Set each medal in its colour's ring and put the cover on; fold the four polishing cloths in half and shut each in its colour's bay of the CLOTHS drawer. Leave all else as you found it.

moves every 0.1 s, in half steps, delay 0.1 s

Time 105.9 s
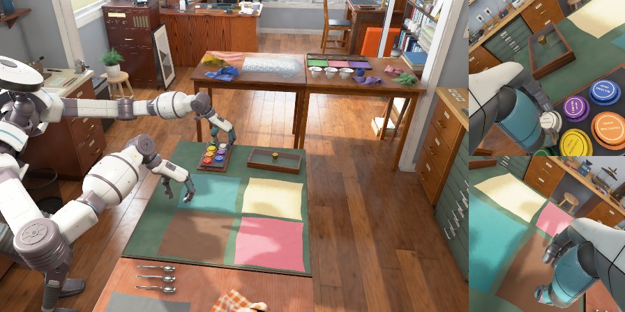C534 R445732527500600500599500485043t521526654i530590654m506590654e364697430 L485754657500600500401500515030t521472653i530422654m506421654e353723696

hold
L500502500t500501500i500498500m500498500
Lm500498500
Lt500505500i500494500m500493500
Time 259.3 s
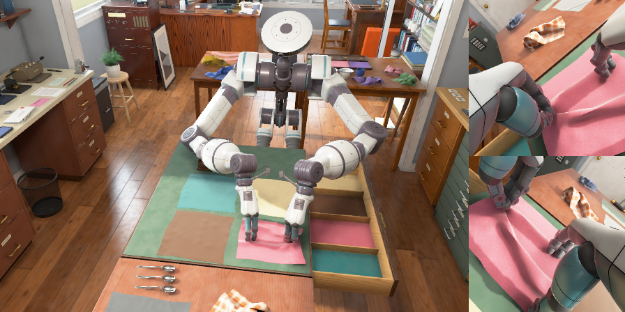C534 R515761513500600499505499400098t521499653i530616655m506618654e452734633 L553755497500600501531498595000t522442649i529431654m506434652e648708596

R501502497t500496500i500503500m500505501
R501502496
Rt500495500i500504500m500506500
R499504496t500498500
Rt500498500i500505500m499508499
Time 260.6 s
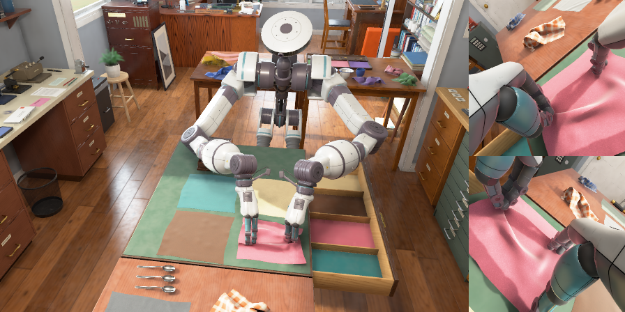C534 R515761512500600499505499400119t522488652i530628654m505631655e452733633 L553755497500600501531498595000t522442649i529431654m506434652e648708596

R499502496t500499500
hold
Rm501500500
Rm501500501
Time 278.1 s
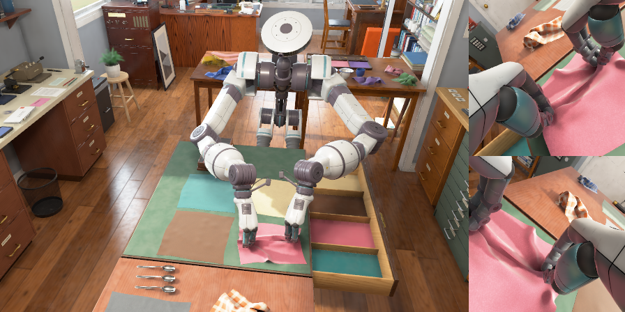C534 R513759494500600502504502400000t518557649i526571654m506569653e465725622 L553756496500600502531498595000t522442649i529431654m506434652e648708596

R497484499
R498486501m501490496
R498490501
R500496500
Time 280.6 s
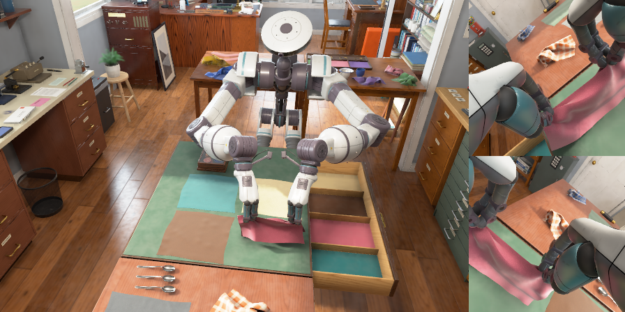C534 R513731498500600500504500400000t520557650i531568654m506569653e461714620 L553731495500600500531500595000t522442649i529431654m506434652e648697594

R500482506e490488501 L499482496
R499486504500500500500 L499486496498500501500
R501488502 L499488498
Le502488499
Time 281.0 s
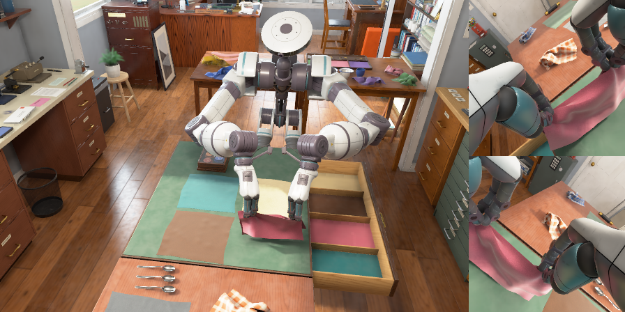C534 R513727500500600500504500400000t520557650i531568654m506569653e460712620 L553727495499600499531501595000t522442649i529431654m506434652e647696594

L500496500
hold
hold
hold
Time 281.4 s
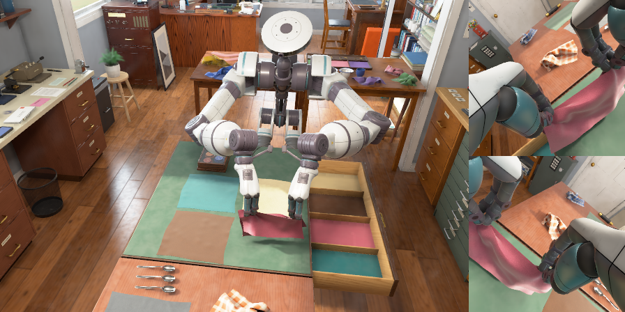C534 R514726500500600500504500400000t520557650i531568654m506569653e460712620 L553726495499600499531501595000t522442649i529431654m506434652e648694594

hold
hold
hold
hold
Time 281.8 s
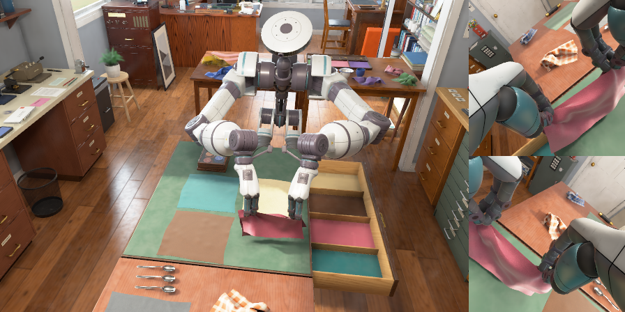C534 R514726500500600500504500400000t520557650i531568654m506569653e460712620 L553726495499600499531501595000t522442649i529431654m506434652e648694594

R498500501498500501500
hold
hold
hold
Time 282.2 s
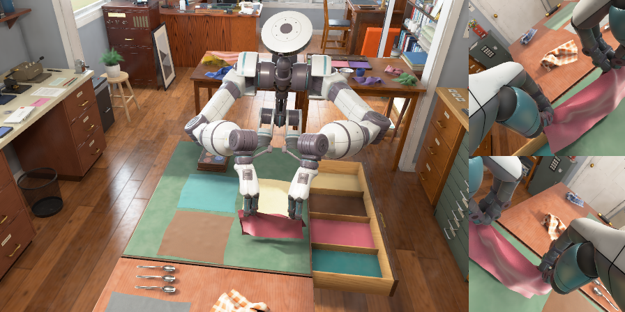C534 R513726500500600499504499400000t520557650i531568654m506569653e460712620 L553726495499600499531501595000t522442649i529431654m506434652e648694594

hold
hold
hold
R502500499
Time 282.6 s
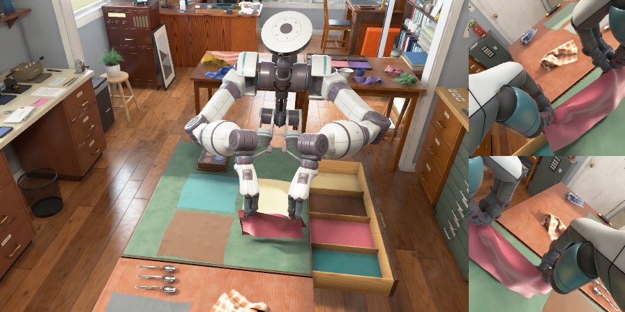C534 R513726500500600499504499400000t520557650i531568654m506569653e460712620 L553726495499600499531501595000t522442649i529431654m506434652e648694594

R507500502 L507500502
R512500504 L514500504
R521500505 L523500505
R527500505 L529500504
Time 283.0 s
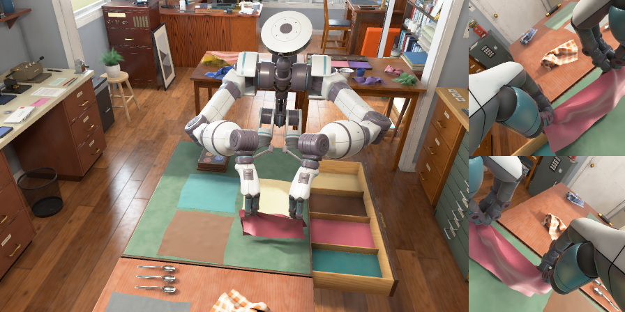C534 R515726500500600499504499400000t520557650i531568654m506569653e460712620 L554726495499600499531501595000t522442649i529431654m506434652e649694594

R536500506 L536500506
R541502509 L542500511
R550500510 L550502510
R557500512 L558504507
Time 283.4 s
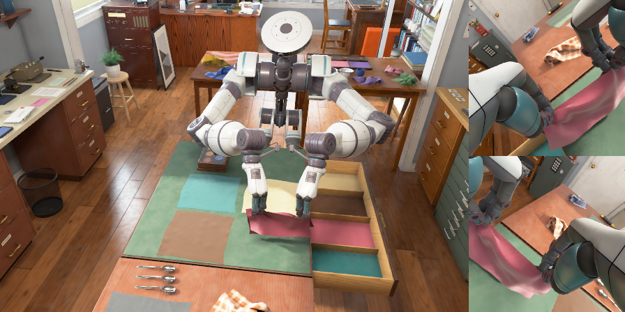C534 R522726501500600499504499400000t520557650i531568654m506569653e463713619 L561726496499600499531502595000t522442649i529431654m506434652e655695596

R562500512 L563502510e549498519
R564500513 L565500511
R567498515 L566496513
R569498516e531496487 L566498513
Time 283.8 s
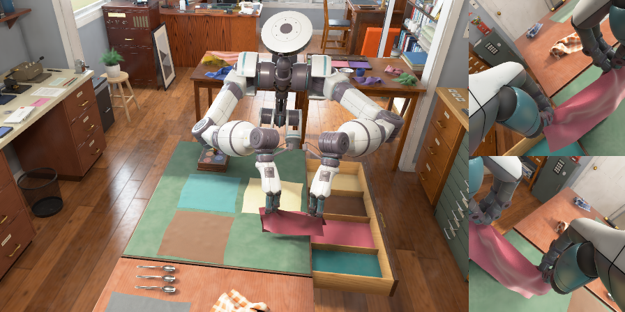C534 R534727504500600499504499400000t520557650i531568654m506569653e469714617 L574726498499600498531502595000t522442649i529431654m506434652e666696601

R571498515 L569498514
R569496516 L570500513
R569498516 L569500516e551496529
R566500513 L569498516e549494529
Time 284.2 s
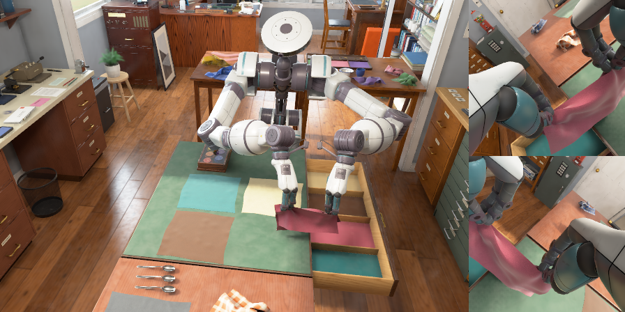C534 R549726507500600499504499400000t520557650i531568654m506569653e476714614 L588726501499600498531502595000t522442649i529431654m506434652e677697606

R567500510 L569496514e547494530
R569500509 L568498512
R569502509 L567500510
R570500511 L567504510
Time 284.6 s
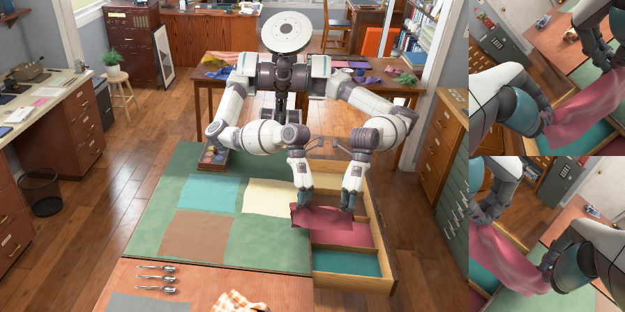C534 R563726509500600499504499400000t520557650i531568654m506569653e485713611 L603725504499600499531502595000t522442649i529431654m506434652e687696613

R567498510e542492492 L568504512
R565498511e542490492 L567502515
R566500513e543490491 L567500515
R564504513 L564504513
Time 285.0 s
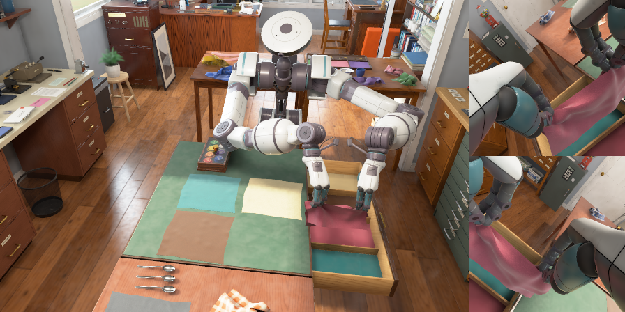C534 R577726512499600499504499400000t520557650i531568654m506569653e494712609 L617726507499600499531502595000t522442649i529431654m506434652e695696620

R555510510 L552514509
R541518509 L536522506
R524530507 L519530506
R508536506 L510534505
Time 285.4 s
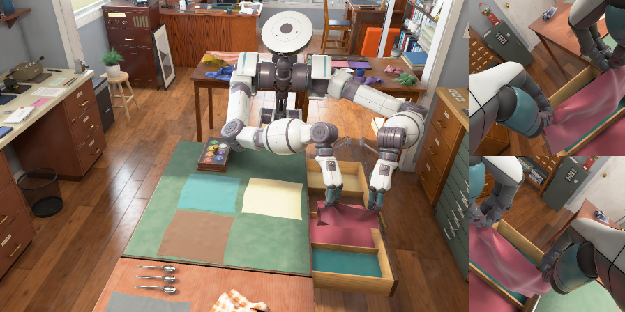C534 R589728514499600499504499400000t520557650i531568654m506569653e502712608 L628728509499600499531502595000t522442649i529431654m506434652e702697626

R502538506499500498500 L503536503e507506508
R501536502 L501534502
R501532502 L501528502
R500524500 L501524502
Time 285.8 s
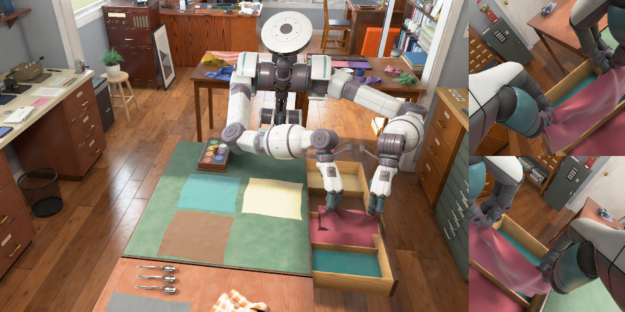C534 R590736515500600499504499400000t520557650i531568654m506569653e502717610 L629735510499600499531501595000t522442649i529431654m506434652e703699628

R500518500 L501518502
R500514500 L498512501
hold
L500502500
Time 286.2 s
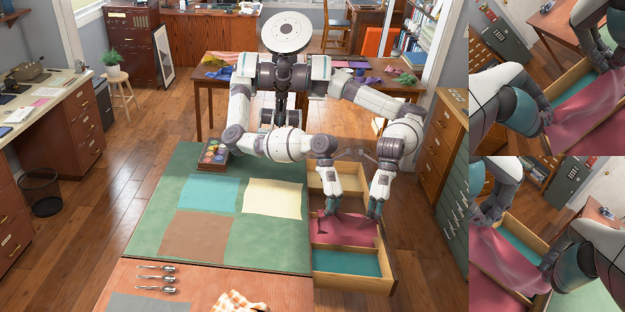C534 R590740515500600499504499400000t520557650i531568654m506569653e502720610 L629739510499600499531501595000t522442649i529431654m506434652e703700628

hold
hold
hold
hold
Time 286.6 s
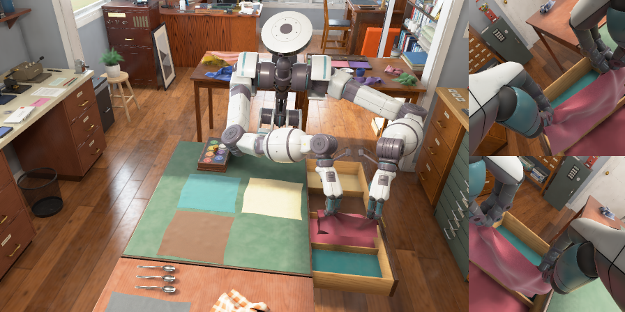C534 R590740515500600499504499400000t520557650i531568654m506569653e502720610 L629740510499600499531501595000t522442649i529431654m506434652e703700628

hold
hold
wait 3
Re495488498
Re482466491
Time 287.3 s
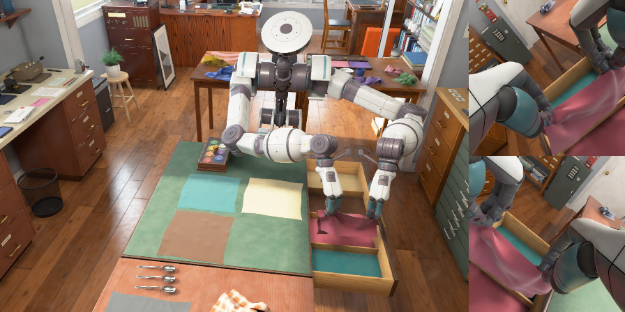C534 R590740515500600499504499400000t520557650i531568654m506569653e502720610 L629740510499600499531501595000t522442649i529431654m506434652e703700628

Rm500489495e472446487
R498500501e470438487
Re473434489
Re477432489 L500500500
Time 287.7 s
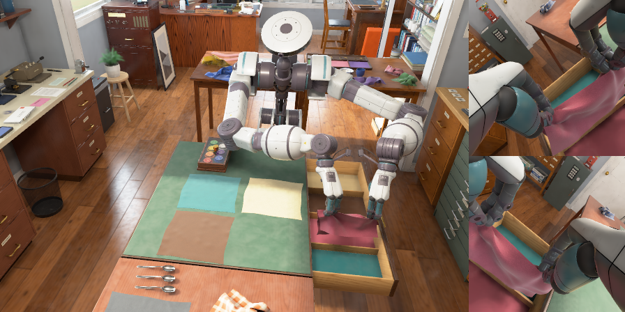C534 R590740515500600499504499400000t519557650i531568654m505568653e497710608 L629740510499600499531501595000t522442649i529431654m506434652e703700628

Rm502490495e480430490
Re483432493
Re489432493
Re494448496
